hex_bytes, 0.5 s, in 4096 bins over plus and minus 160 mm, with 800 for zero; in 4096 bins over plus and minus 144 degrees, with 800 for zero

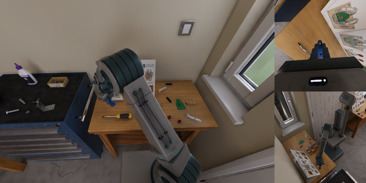R -198 617 480, 0 100 0, 48 0 87, 13. Base. Camera 683, 0 73 68, 100 0 0

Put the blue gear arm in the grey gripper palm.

2369F76628057FBA07FFF800800800
